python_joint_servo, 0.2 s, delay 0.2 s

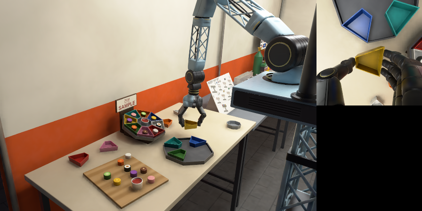R joints 15 53 1 123 3 3 -51, 549 -116 98, 2 2 -100, 84 54 3, 70, tips 0 -49 176, 30 45 178, 0 45 178, -30 45 178. Torso joints 748. Camera -190 1100 717, 59 -73 -34, -77 -64 1
arm.servo_j([0.262, 0.930, 0.022, 2.150, 0.061, 0.045, -0.885])
arm.gripper.move(0.070)
arm.move_thumb(0.000, -0.049, 0.176)
arm.move_index(0.030, 0.045, 0.178)
arm.move_middle(0.000, 0.045, 0.178)
arm.move_ring(-0.030, 0.045, 0.178)
torso.move(0.748)

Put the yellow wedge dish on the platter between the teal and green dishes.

arm.servo_j([0.104, 0.924, 0.023, 2.204, 0.083, -0.008, -0.836])
arm.gripper.move(0.055)
arm.move_thumb(0.000, -0.037, 0.174)
arm.move_index(0.030, 0.037, 0.177)
arm.move_middle(0.000, 0.037, 0.177)
arm.move_ring(-0.030, 0.037, 0.177)
